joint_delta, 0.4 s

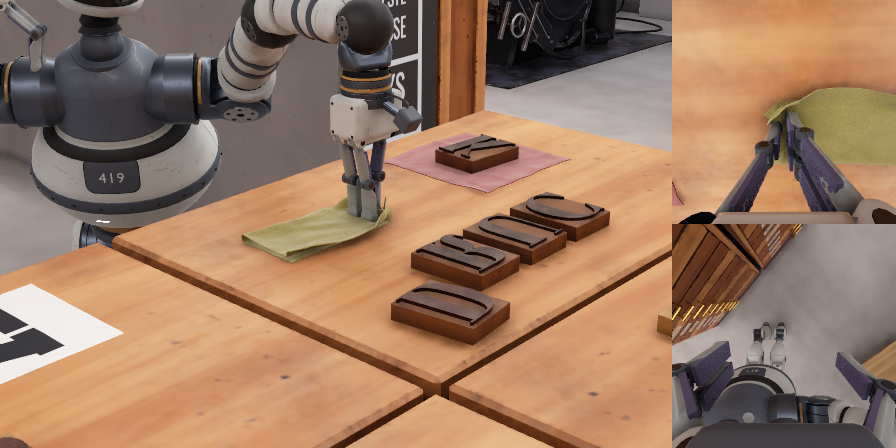R joints 162 31 95 95 -41 -112 77, 279 -115 150, 0 0 -100, 0 -100 0, 120. L joints 151 11 -34 40 19 -91 -166, 511 414 19, 0 0 -100, 69 -73 0, 6. Torso joints 384. Camera 1858 372 529, -93 0 -37, 1 100 -2

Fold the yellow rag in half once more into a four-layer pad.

R501500500500500500500500 L504497502482500490510500
